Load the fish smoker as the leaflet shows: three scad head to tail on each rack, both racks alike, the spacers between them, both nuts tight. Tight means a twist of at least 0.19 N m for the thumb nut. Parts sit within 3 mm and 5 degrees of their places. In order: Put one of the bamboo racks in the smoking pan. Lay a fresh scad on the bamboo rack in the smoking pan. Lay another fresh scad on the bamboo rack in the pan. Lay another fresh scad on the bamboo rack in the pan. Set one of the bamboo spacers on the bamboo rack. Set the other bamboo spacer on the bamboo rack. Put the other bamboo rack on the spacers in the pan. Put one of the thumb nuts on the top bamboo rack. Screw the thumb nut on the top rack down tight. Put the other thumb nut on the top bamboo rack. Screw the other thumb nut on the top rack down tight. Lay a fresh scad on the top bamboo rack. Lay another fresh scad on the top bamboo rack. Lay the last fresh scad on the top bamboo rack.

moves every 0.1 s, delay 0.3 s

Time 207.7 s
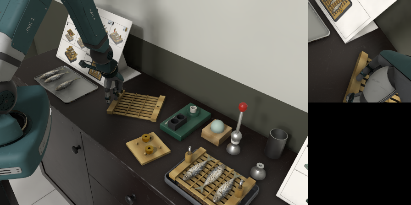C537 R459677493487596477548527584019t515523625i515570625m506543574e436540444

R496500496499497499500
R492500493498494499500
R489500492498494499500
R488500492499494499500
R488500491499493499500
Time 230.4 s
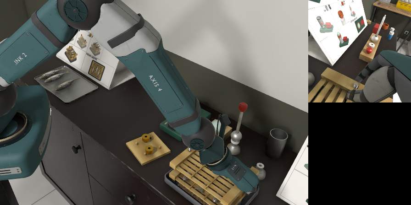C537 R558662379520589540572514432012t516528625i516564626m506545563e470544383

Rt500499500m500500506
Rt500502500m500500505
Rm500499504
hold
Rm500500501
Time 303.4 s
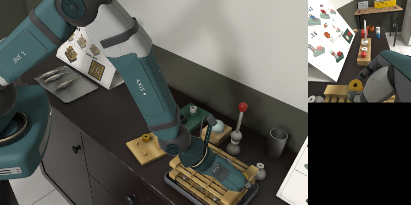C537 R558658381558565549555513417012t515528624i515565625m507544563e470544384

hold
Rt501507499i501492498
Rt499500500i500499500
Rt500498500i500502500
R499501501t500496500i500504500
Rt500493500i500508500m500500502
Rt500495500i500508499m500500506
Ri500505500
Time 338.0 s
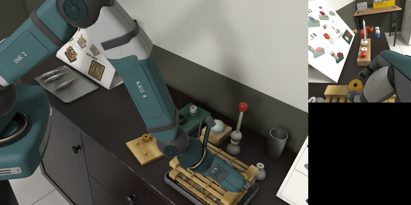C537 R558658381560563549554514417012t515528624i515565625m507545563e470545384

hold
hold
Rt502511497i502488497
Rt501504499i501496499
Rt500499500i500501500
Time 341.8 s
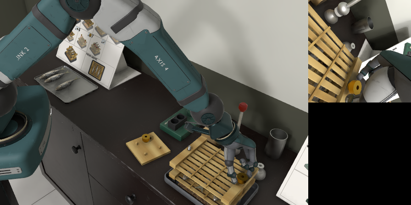C537 R558658383518587454582513556023t515520624i515574625m506543574e467541390

R497502500489490490500
R498501500494494494500
R499501500498498498500
hold
hold
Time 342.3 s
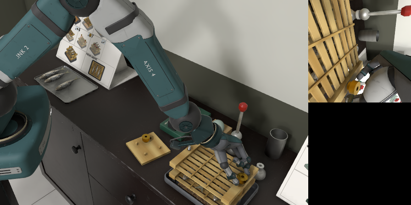C537 R557658383545570444569513571023t515520624i515574625m506543574e468541391

Rt500505501i500495500
Rt500509501
Rt500504500i500495500
Rt500505500i500495500
Rt500501500i500497500
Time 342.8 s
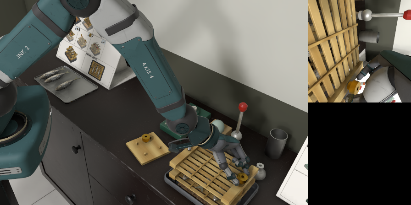C537 R557658383546569444568513572018t515524625i515570625m506543574e468541391

Rt500506499i500496499m500500499
Rt500511497i501492498m500500497
Rt500510497i501494498
R501499500501501500500t500510497i501493498m500500497
R502499500505504504500t500511498i501491498m500500497
R502498500509508509500t500513497i501490498m500500497
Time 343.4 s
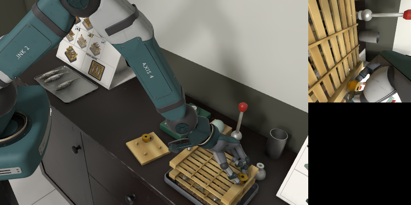C537 R557658383546569444569513572012t516527624i516566625m506543572e468541391

R503497499511511510500t501515496i501489497m500500497
R503498499512512510500t502516495i502487496m500500497
R503498499512514510500t502517495m500500497
R503498498513516509500m500500497
R503498498513517508500m500500497
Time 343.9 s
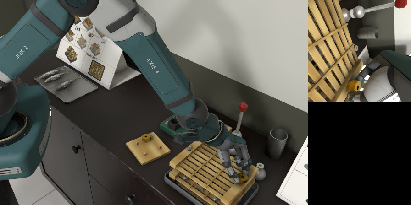C537 R558658383527583450577513562011t515528624i516565625m506544567e467541390

R503498498513519507500t501514496i501489497m500501498
R503499498513520506500t501512497i501491498m500501498
R502499498513521505500t501514496i501489497
R502499497513522504500t502516496i502488497m500501499
R502499497513523503500i502486496
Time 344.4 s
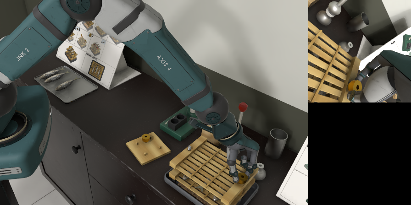C537 R558658383499595469592513536012t515528624i516565625m507544564e469543389

R501499497513523501500t502512497i501491497
R501499497512523500500t502510498i500493498
R500499497513524499500t502508498i500495498
R500500496513524498500t503508498i501494499
R499500496513524497500i501495499
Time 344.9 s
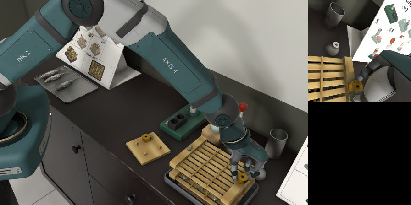C537 R558657382487599497599513497012t514528624i515565625m507545562e470544387

R498500497512523496500m500500501
R498500497512522495500t502507499
R498501497513522494500
R497501497513522493500
R496501498513521491500
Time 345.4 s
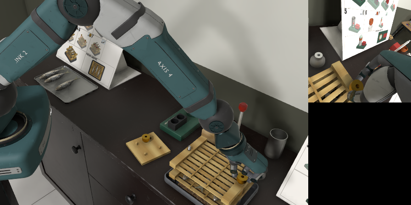C537 R558657382498597525589513457013t515528624i515566625m507545563e468543385

R496501498512519490500
R496501498512517489500t502507498i501493498
R497502499512516488500t502509498i501491498
R497502499511514487500t502510497i501490497
R497502500511512486500t502511497i501489497m500500499
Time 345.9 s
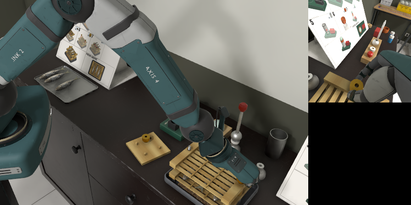C537 R558658382528586543569513429013t515529625i516567625m507545563e467541384

R497502500511511486500t502513496i501487496
R497502500510509486500t503514496i502486496
R497502499508508487500t503515496i502485496
R498502500505504492500
hold
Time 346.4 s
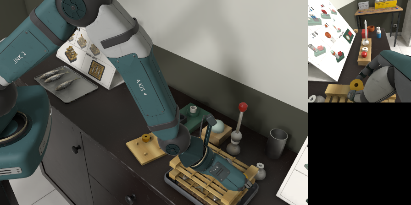C537 R558658382558565549555513417012t515529624i515566625m507545563e470544384

R499500500
hold
Rt502511497i502489497
Rt501504499i501496499
Rt500499500i500501500
Rt500497500i500503500
Rt500495500i500505500
Rt500491500i500507500m500499505
Rt500494500i500505500m500498507
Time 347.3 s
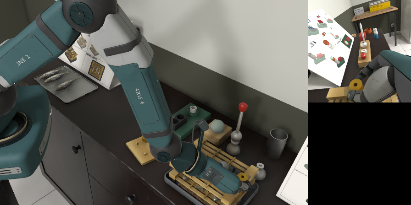C537 R558658381564558549553513416014t515528624i515568625m507545562e471546384

Ri500502500m500499508
R501499500500500501500i500499500m500500506
R501498500496497506500m500500505
R502497500492493512500
R502497500490491515500
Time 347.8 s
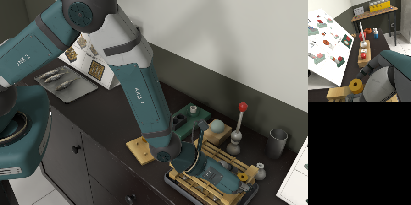C537 R557658381564559550553513416023t515520624i515574625m507543570e471546384

R503497501489489515500
R503497501488486515500
R503498501488484515500
R504498501487483514500
R504498501487481512500
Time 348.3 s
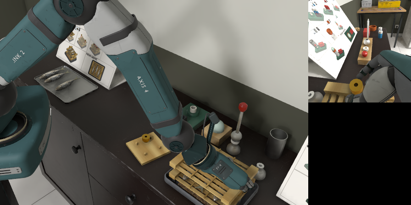C537 R558658382541579546563513423023t515520624i515573625m507543574e467541384

R503499502487479511500
R503499502487478509500
R503499502487477507500
R502499502486476506500
R502499502486475505500
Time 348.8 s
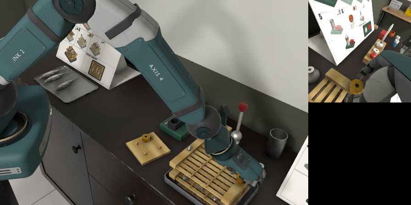C537 R558657382505595532584513447023t515520624i515573625m507543574e468542385

R502499503487475504500
R501500504487475503500
R500500504486474501500
R500500504486474499500
R499500504486475499500
